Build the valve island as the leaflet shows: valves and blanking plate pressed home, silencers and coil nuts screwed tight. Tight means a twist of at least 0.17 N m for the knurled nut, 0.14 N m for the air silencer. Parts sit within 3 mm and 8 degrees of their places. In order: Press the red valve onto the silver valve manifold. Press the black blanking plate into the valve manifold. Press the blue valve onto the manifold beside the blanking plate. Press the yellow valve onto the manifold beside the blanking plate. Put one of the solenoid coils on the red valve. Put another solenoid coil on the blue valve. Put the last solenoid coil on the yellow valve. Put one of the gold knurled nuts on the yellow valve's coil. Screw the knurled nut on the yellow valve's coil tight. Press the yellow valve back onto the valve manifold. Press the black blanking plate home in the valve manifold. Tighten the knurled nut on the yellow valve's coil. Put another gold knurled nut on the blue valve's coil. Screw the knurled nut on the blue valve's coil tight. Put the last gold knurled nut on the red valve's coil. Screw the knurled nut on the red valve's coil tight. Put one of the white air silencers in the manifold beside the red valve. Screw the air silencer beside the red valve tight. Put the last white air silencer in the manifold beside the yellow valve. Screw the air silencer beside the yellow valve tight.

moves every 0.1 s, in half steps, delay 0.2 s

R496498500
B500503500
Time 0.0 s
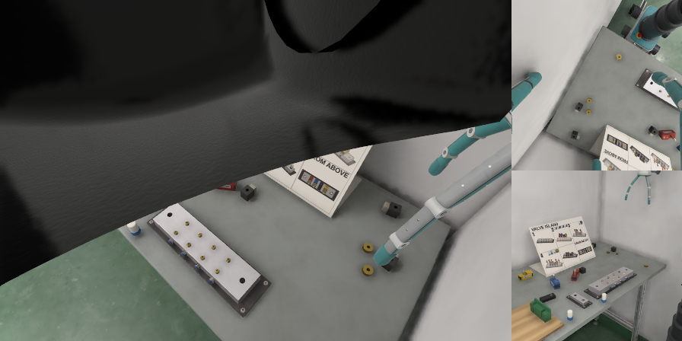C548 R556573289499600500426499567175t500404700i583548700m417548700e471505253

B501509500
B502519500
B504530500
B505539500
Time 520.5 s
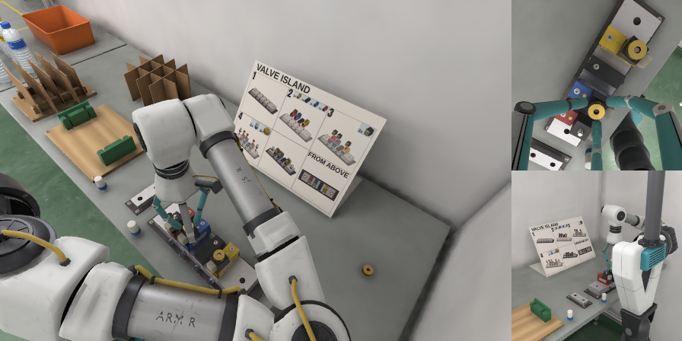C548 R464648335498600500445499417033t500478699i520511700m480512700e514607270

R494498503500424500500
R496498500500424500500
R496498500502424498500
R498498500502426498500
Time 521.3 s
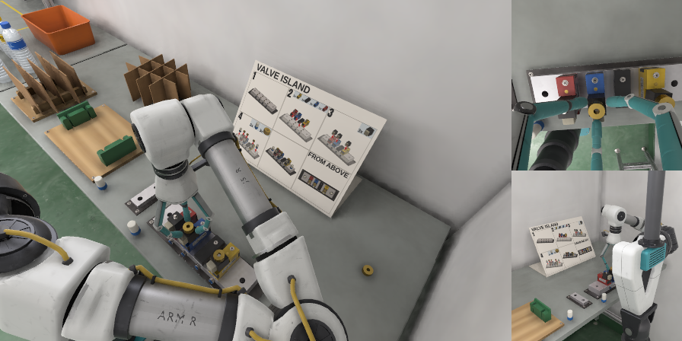C548 R464648335499600499534500406033t500478699i520511700m480512700e514609271

R498496500500424500500
R498498500500426500500
R496498500500440500500
R496498500500464500500
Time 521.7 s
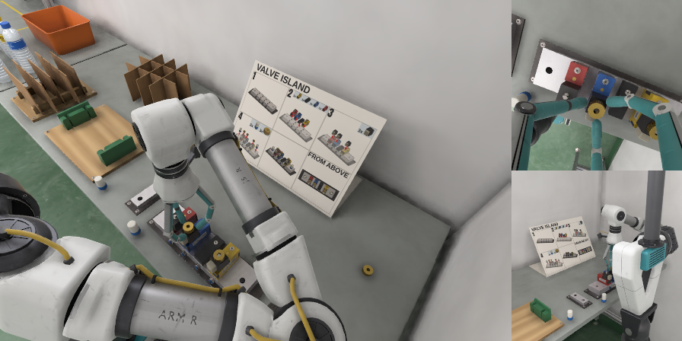C548 R464648335499600499573500431033t500478699i520511700m480512700e514610272

hold
R496498500
hold
hold
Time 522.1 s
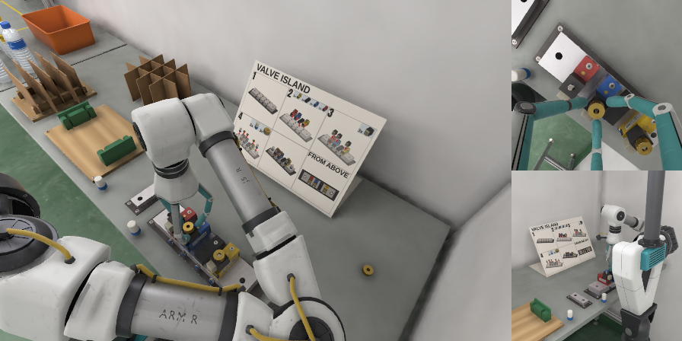C548 R464648335499600499586500448033t500478699i520511700m480512700e514611272

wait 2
Rt500504501i495497500m505497500
hold
Rt500505500i495497500m505497500
Rt500506500i495497500m505497500
Rt500502500i499499500m505497500
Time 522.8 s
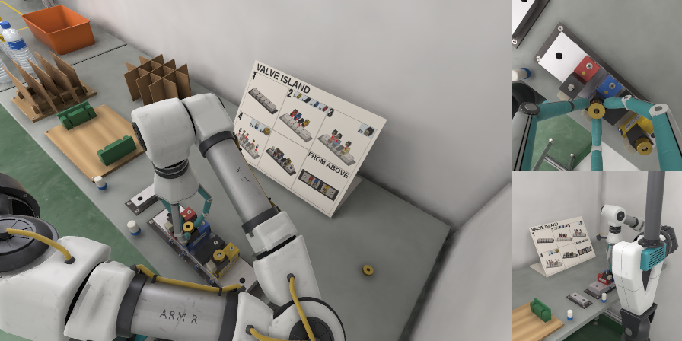C548 R464648335499600499586500448022t500482700i515509700m485509700e514611272

Rt500503499i495497498m505497498
Rt500507497i490494496m510494496
R496498500t500507497i491495496m508495496
hold
hold
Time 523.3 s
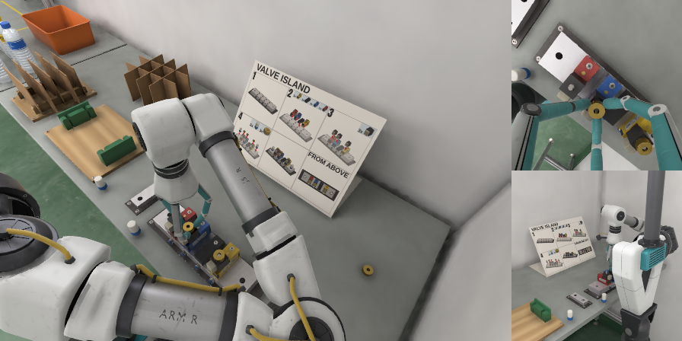C548 R464648335499600499586500448020t500484699i514508700m486508700e514611272

Ri492495497
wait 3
Ri491495497m509495497
hold
Rt500507498
hold
hold
Ri490494497
Rm510494497
Rt500508498
hold
Rm510494496
Ri489494496
hold
hold
R496496500500518500500
R496496500500548500500
R496498500500578500500
R496498500500592498500
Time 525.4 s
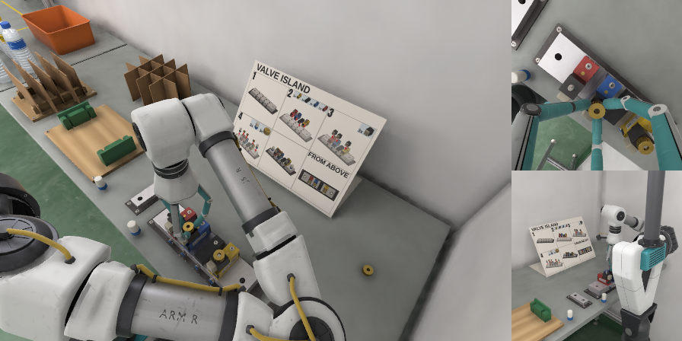C548 R464648335499600499579500439020t500484699i514508700m487509700e514611272

R496496500500596498500
R496496500500596500500
R498496500500598500500
R498496500500598500500m510492496
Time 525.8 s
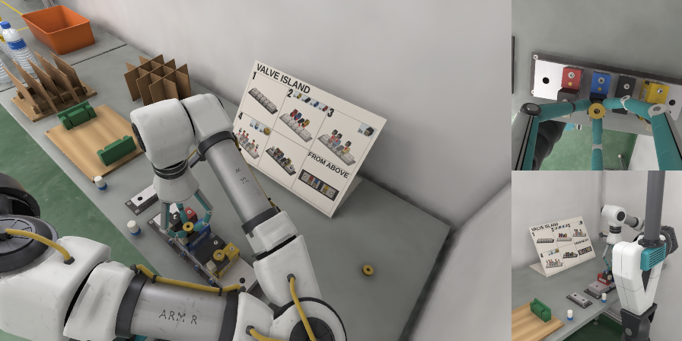C548 R464648335499600499534500406020t500484699i515508700m487509700e514610272

R496496500498598500500
R496498500498596500500
R496498500500596500500
R496496500500598500500
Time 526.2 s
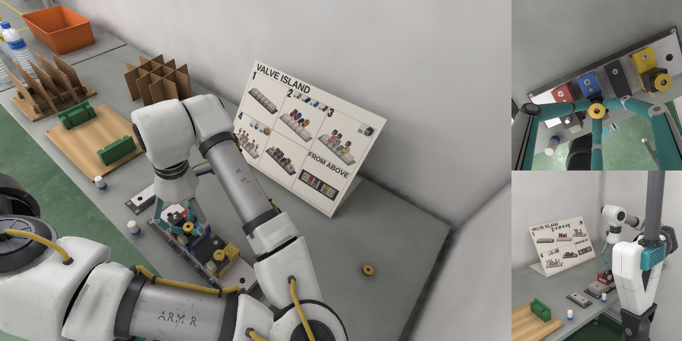C548 R464648335498600499475499403020t500484699i515508700m487508700e514609271

R496496500500598500500
R498496500498598500500
R498496500498596500500
R496496500498596500500
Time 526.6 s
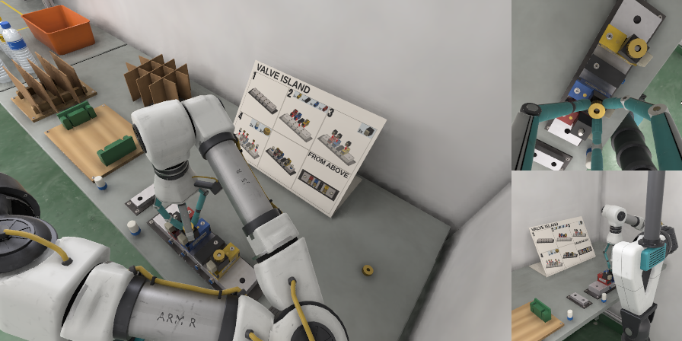C548 R464648335498600500424499435020t500484699i515508700m486508700e514608270

R496496500500596500500i488495496
R496496500500598498500
R496496500500598498500
R496496500498598500500
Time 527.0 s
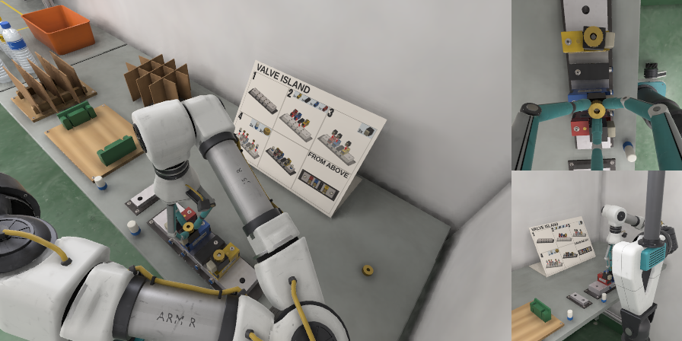C548 R464648335499600501401499488020t500484699i514508700m486508700e514607270

R496496500500596500500
R496496500500580500500
R496496500500548500500
hold
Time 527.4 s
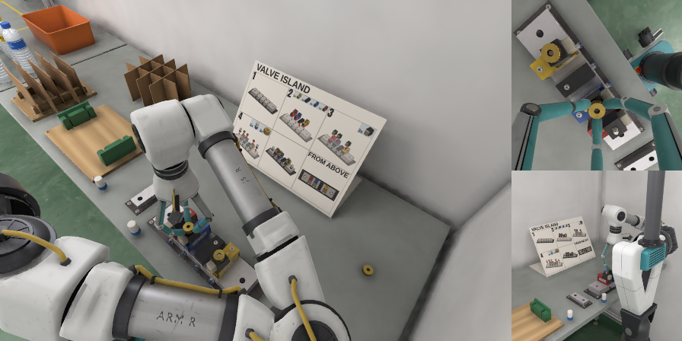C548 R464648335499600501410499544020t500484699i514508700m486508700e514607270

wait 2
R496498500t500506498i491496497m507494497
Rt500502499i497499499m502498499
Rt500499500i501500500m499500500
Rt500499500i501501500m499501500
Rt500498500i502501500m499501500
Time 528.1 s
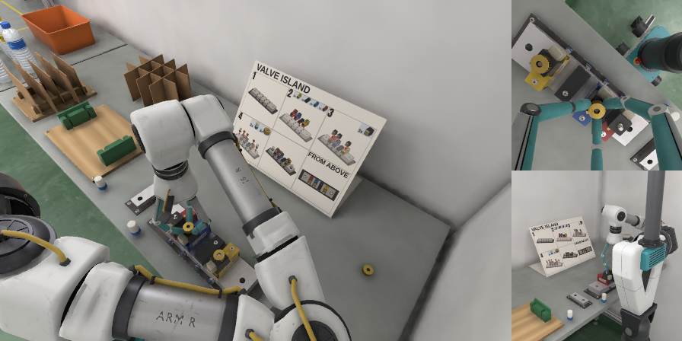C548 R464649335499600501414499552023t500482699i516509700m485509700e514607270

Rt500498500i502501500m498501500
Rt500495500i504502500m496502500
Rt500497500
Rt500498500
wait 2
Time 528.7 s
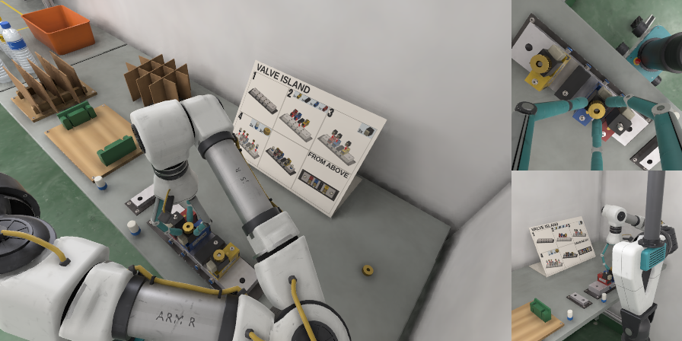C548 R464649335499600501414499552032t500478699i520511700m481511700e514607270

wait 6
R496498500500486500500
R496498500500462500500
R498498500500440500500
R498496500500428500500
R496496500500426500500
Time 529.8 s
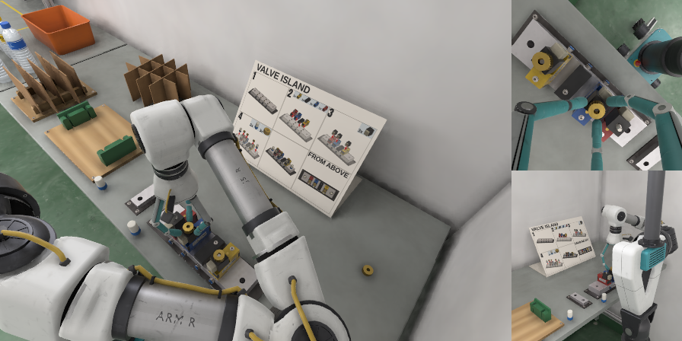C548 R464649335499600501408499540032t500478699i520511700m481511700e514607270

R496498500502424500500
R496498500502424500500
R496498498502424500500
R496498498500426498500
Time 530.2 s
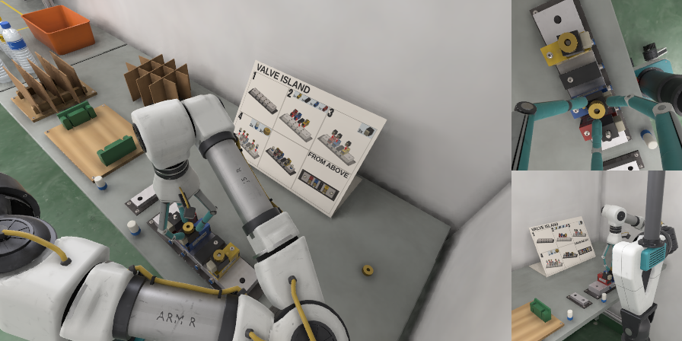C548 R464648335498600500400498495032t500478699i520511700m481511700e514608270

R496498500500426498500
R496498500500426500500
R498498500500424500500
R498498500500424500500
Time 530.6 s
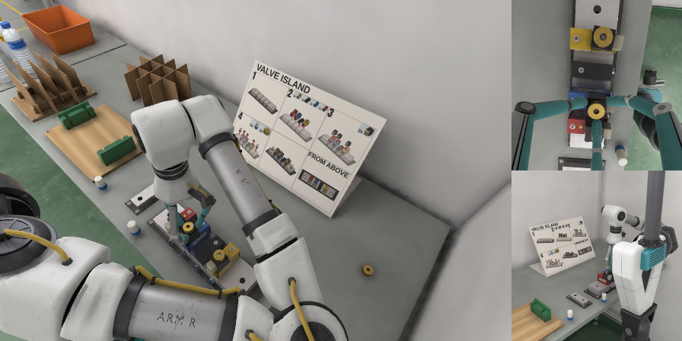C548 R464648335499600500413499451032t500478699i520511700m481511700e514609271

R496498500502424500500
R496498502502426500500
R496498500502426500500
R496496500500426500500
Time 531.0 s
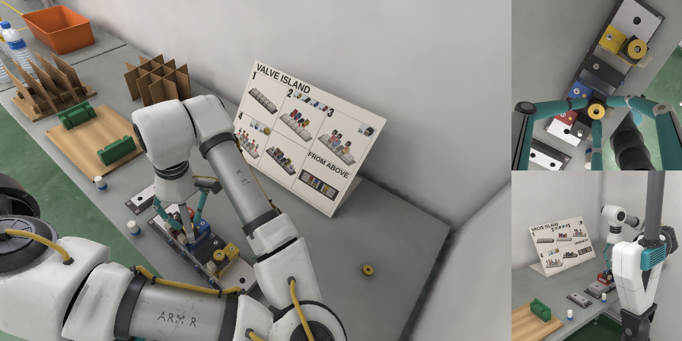C548 R464649335498600500445499417032t500478699i520511700m481511700e514610271

R496496500500424500500
R496498500500424500500
R496498500500424500500
R498498500500426500500
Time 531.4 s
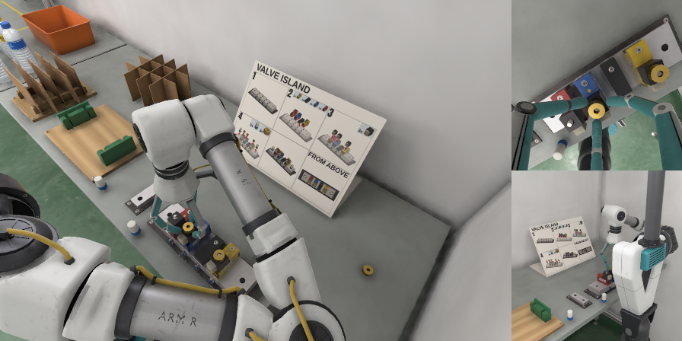C548 R464648335498600499488499401032t500478699i520511700m481511700e514611272

R498498500502426500500
R496498500502426500500
R496498498502424498500
R496498500500424498500
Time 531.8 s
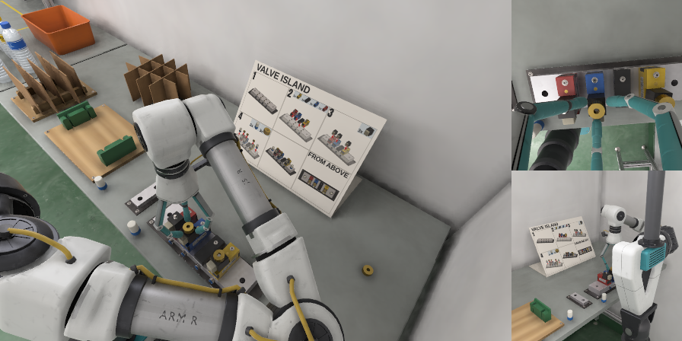C548 R464649335499600499533500406032t500478699i520511700m481511700e514612272

R496498500500424500500
R496496500500426500500
R496496500500440500500
R496498500500464500500
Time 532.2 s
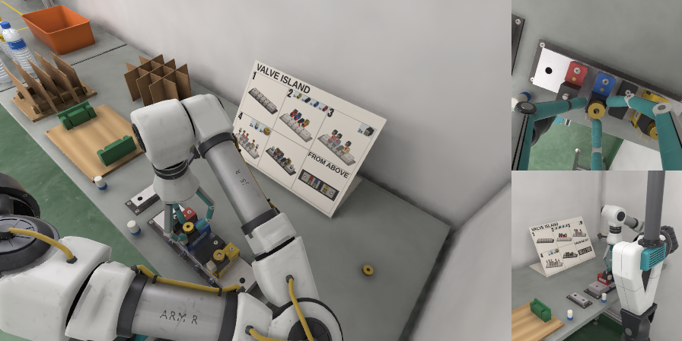C548 R464649335499600499572500431032t500478699i520511700m481511700e514613273

hold
hold
hold
hold
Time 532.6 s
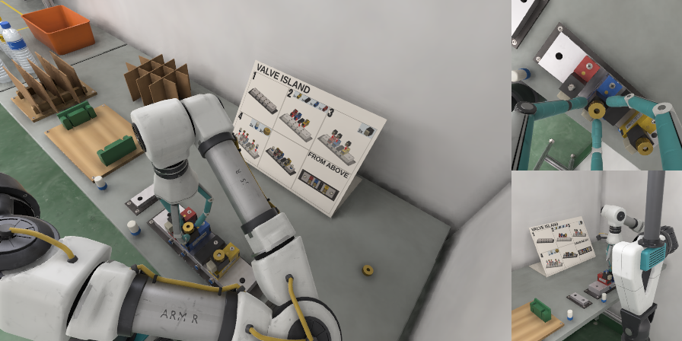C548 R464649335499600499586500448032t500478699i520511700m481511700e514614273

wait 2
Rt500505500i495497500m505497500
hold
Rt500505500i495497500m505497500
Rt500505500i495497500m505497500
Rt500501500i498499499m502499499
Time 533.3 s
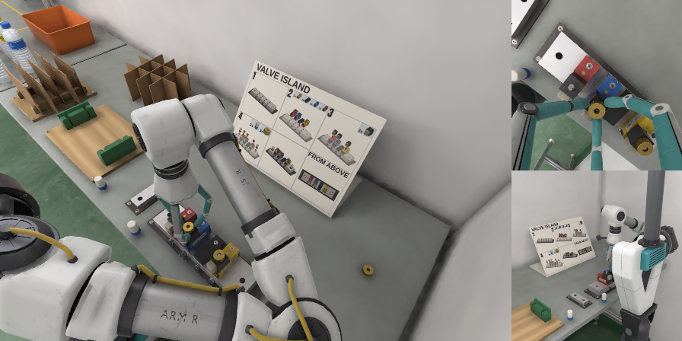C548 R464649335499600499585500448023t500482699i516509700m485509700e514614273

Rt500504498i493496497m507496497
Rt500508497i488493495m512493495
hold
Ri489494496
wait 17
R496496500500518500500
R496496500500548500500
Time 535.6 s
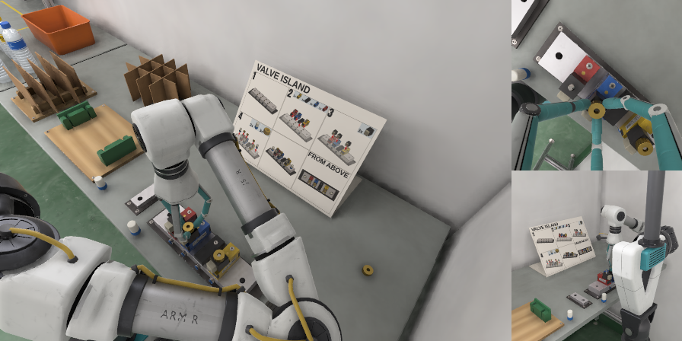C548 R464649335499600499585500448020t500484699i515508699m486508700e514614273

R498496500500578500500
R498496500500592500500
R498496500500596498500
R496496502500596498500
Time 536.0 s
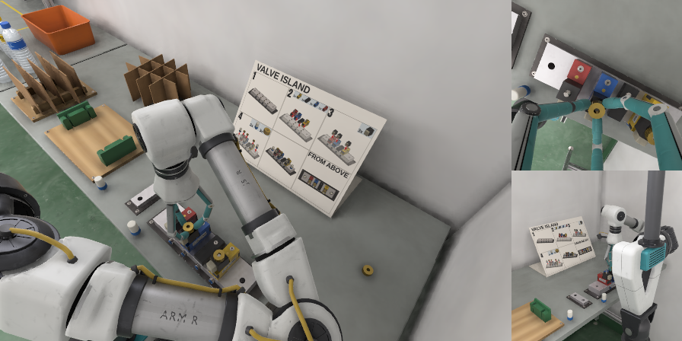C548 R464649335499600499559500420020t500484699i515508699m487509700e514613272

R496496502500598500500
R496496502500598500500
R498496500498598500500
R496496500498596500500i488495496m510492496
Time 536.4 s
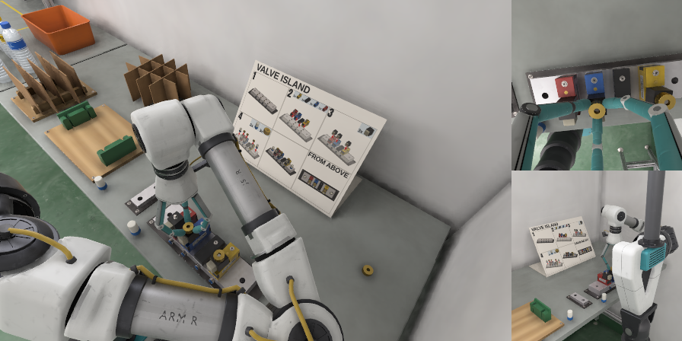C548 R464649335499600500504500400020t500484699i515508699m487509700e514612272

R496496500498596500500
R496496500500598500500
R496496500500598500500
R496496500500598500500
